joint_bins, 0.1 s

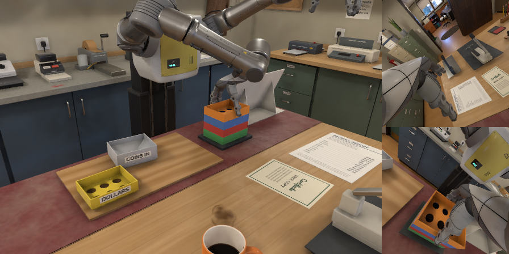R joints 102 46 -112 84 -38 88 42, 524 -124 120, 1 1 -100, -100 3 -1, 96, tips 9 -6 134, 25 106 135, 7 106 135, -11 107 131. L joints 112 38 -64 48 -102 89 -146, 749 62 454, 0 0 -100, -100 0 0, 104, tips 9 10 133, 25 -112 135, 6 -113 135, -11 -113 131. Torso joints 700. Camera 1186 -882 505, -68 61 -42, 67 75 1

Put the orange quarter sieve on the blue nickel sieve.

128 128 128 128 128 128 128 200 128 114 129 129 136 128 128 133 128 128 130 128 128 128 128 128 128 128 128 255 128 128 128 128 128 128 128 128 128 128 128 128 128
